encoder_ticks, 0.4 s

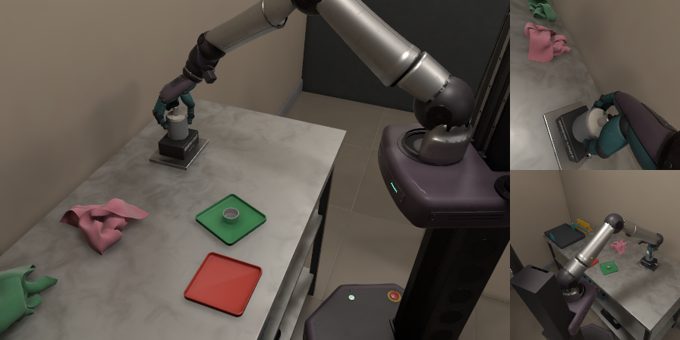R joints 29 58 -10 66 56 42 -85, 651 -296 106, 0 -1 -100, 97 23 -1, 51, tips 13 14 124, 24 80 125, 6 80 125, -10 43 56, -22 42 50. Torso joints 729. Base. Camera 483 784 766, -4 -79 -61, -100 4 2
2378,2711,1929,2800,2686,2527,1082,51,13,14,124,24,80,125,6,80,125,-10,43,56,-22,42,50,729,0,0,2048

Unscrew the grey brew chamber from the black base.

2449,2907,1996,2399,2527,2974,842,36,17,34,121,23,68,124,6,69,123,-10,43,56,-21,42,50,729,0,0,2048
